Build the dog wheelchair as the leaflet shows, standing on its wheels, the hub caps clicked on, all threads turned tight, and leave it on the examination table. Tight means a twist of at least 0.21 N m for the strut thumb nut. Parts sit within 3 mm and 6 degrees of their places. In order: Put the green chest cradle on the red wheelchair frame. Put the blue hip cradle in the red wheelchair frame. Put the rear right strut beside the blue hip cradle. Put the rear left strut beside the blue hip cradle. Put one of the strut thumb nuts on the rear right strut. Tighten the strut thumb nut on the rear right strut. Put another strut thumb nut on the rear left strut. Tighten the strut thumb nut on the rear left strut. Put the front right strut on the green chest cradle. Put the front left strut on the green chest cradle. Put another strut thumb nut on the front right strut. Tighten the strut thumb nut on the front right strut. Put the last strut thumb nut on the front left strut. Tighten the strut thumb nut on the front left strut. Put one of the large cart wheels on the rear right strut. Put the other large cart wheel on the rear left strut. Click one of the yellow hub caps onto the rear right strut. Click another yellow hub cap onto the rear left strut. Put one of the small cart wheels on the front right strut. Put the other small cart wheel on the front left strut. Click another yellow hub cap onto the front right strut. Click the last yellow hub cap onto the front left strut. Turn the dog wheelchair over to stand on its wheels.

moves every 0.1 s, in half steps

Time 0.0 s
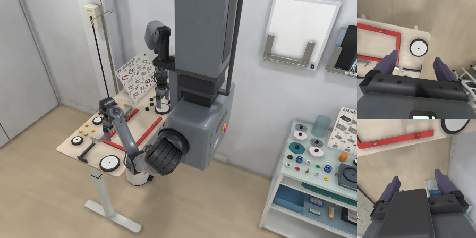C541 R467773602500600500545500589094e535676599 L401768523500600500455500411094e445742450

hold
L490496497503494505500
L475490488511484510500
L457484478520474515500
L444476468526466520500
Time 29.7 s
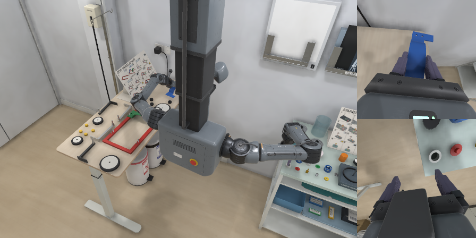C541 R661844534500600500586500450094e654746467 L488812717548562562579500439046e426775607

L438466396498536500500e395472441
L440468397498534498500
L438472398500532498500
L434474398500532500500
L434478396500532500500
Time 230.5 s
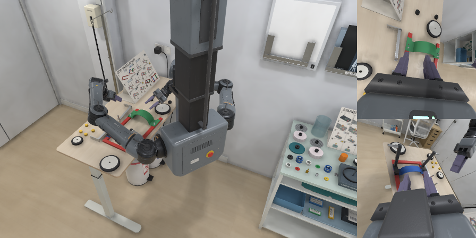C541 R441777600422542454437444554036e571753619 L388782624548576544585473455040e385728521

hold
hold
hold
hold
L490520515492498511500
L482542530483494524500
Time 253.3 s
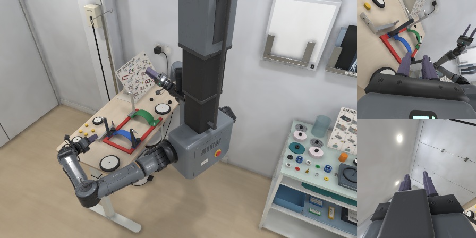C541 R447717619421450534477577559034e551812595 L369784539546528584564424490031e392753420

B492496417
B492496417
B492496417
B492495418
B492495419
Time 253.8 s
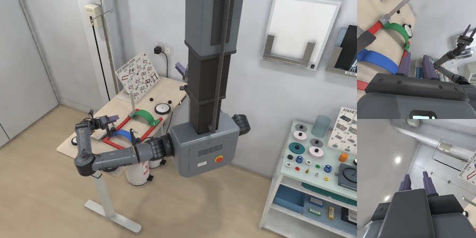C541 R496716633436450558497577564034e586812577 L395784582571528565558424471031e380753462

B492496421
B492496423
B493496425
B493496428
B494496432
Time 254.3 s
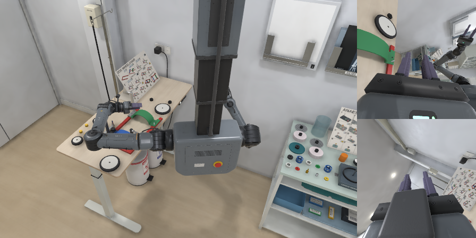C541 R542716632455450574516577562034e612812552 L431784612587528541546424455031e381753502

B494497435
B494497440
B495497445
B495497450
B496497456
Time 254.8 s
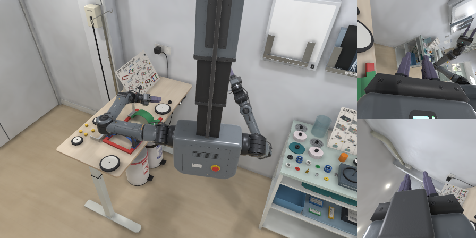C541 R576716622473450582529577557034e626812528 L464784628594528521535424446031e390753532

B496498461
B497498467
B498499473
B498499479
B498499486
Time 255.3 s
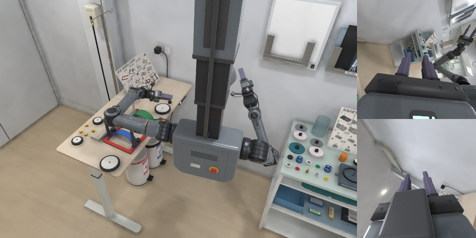C541 R593716613483450585536577553034e631812514 L482784633595528509528424442031e397753546

B499499492
hold
hold
hold
hold
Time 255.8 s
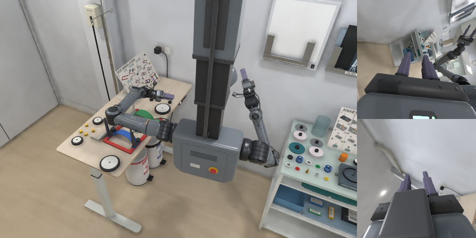C541 R595716612484450585536577552034e632812513 L484784633596528508528424442031e398753548

hold
hold
L472514500495496505500
L442528498490490513503
L416538494487486518500
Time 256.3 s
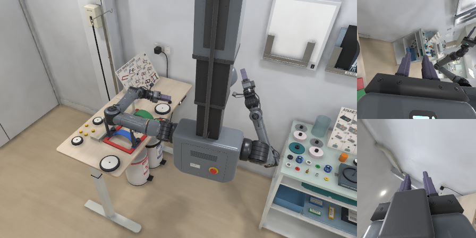C541 R595716612484450585536577552034e632812513 L476788633593535512535423447031e397751545

L400542490487484522500
L389544482485484524500
L383540473484486526500
L381534467484488530500
L382528465485490532500
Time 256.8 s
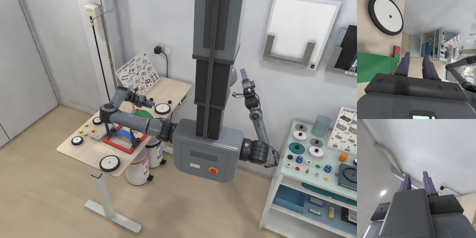C541 R595717612484450585536577552034e632812513 L444799627579559517561429464034e395739537

L380524461485492532500
L381518457485494534503
L379514455483496536500
L377510454483498538500
L377508454482502540500
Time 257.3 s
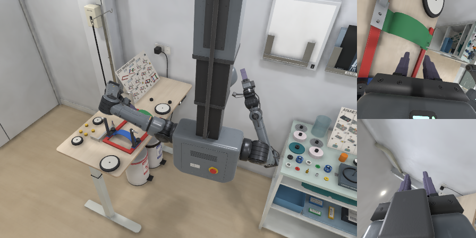C541 R595716612484450585536577552034e632812513 L410803615554584510583450476037e398723536

L377506456482506544500
L376510460479512548500e546454561
L380516465475516549500
L394530477473522549500
L411544489473526547500
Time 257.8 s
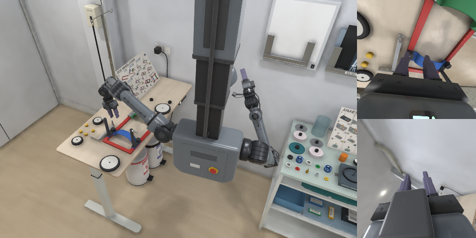C541 R595716612485450585536577552034e632812513 L378808607512598486594484470037e412711553

L431568500474528541500
L451584507477528535500
L469580506483520524500
L485566504492512513500
L492540501497506506500
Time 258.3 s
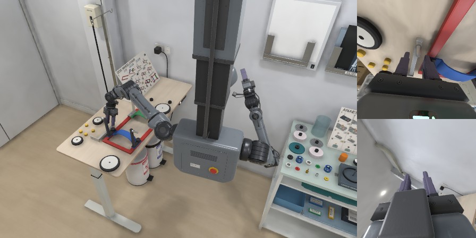C541 R595716612485450585536577552034e632812513 L368827608485595471589500454037e422724572

hold
hold
hold
hold
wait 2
L502502498
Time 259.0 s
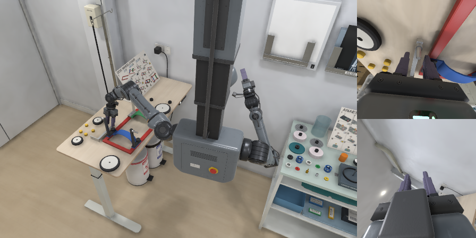C541 R595716612484450585536577552034e632812513 L368827608485594471589500454037e422725572

hold
hold
hold
L498508502
L498516500
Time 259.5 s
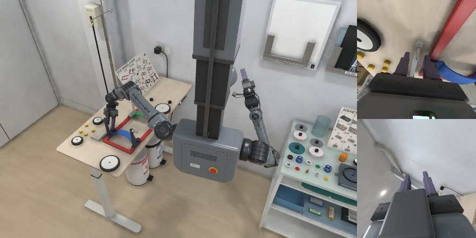C541 R595716612484450585536577552034e632812513 L368829608485594471589500454037e421725572

L498524498
L498526498500500500463
L498522498
L500516500
hold
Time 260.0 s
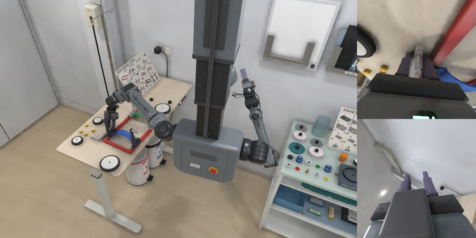C541 R595716612484450585536577552034e632812513 L367834608485594471589500454025e421729573

hold
hold
hold
hold
L499466504502500502500
L498430514506498503500
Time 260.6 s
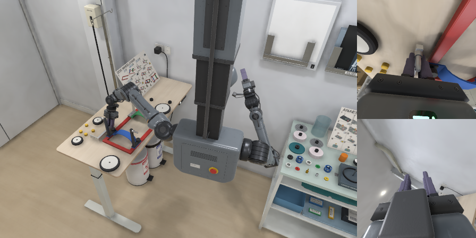C541 R595716612484450585536577552034e632812513 L368829608484595472589501454015e421727572

L496408544515492510500
L495404566524488515500
L496400574528486516500
L498398572530482514500
L500392569535476511500e498460471
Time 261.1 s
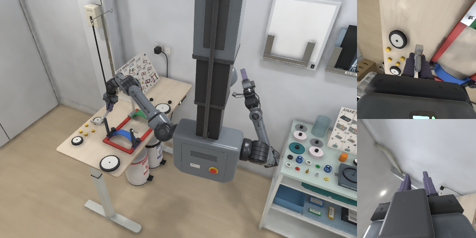C541 R595716612484450585536577552034e632812513 L367802626475597494593522470015e423713567

L502390559537472507500
L506394545536466499500
L514402532538462491500
L522426515535458483500
L533452499530458474500
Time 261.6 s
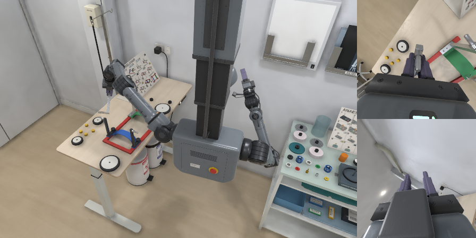C541 R595716612484450585536577552034e632812513 L371777635480596519598517514015e418704554

L548484487523462465500
L566510479518464458500
L586532476513468453500
L604542478507474450500
L614548482503480450500
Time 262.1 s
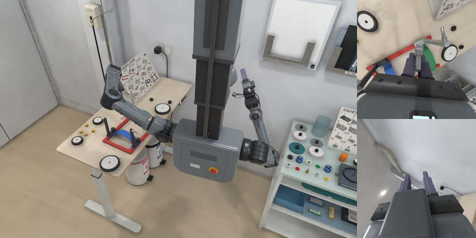C541 R595717612484450585536577552034e632812513 L393782629513594531586474543015e402713536

L620548482499484451500
L625544485496490455500
L627538488494494457500
L627534488494498457500
L627528486492500458500
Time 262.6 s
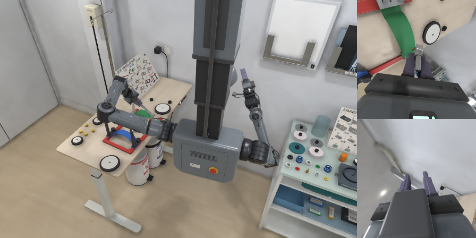C541 R595716612484450585536577552034e632812513 L428793625548583529565444552015e394730529

L628520484491502460500
R498502498502500498500 L628516484491504460500
R484514488511494491500 L628510480489508460500
R467528473523488483500 L627504475487510462500
R452540457534488474500 L627500473487512464500
